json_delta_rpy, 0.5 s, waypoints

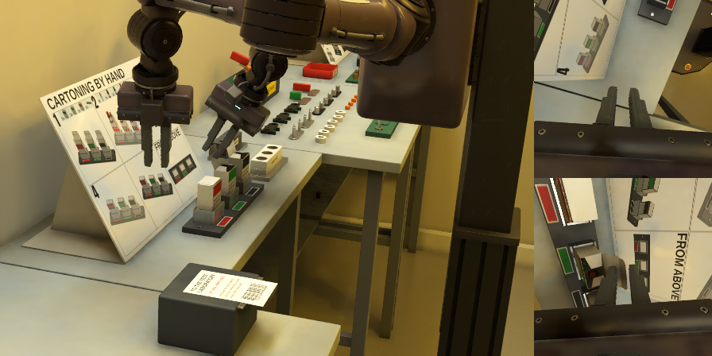R 413 10 122, 47 0 -88, 88 0 47, 15. L 411 299 185, 4 -17 -98, -97 -23 0, 15. Base. Camera -101 1540 612, 24 -92 -32, -96 -27 6

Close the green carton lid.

{"right": {"position": {"x": -3.3, "y": -0.4, "z": 13.3}, "rotation": {"roll": -0.4, "pitch": 14.6, "yaw": 0.0}}, "left": {"position": {"x": 0.0, "y": 0.1, "z": 0.0}, "rotation": {"roll": 0.1, "pitch": 0.0, "yaw": 0.1}}, "base": {"forward": 0.0, "left": -0.1, "turn_left": 0.0}}
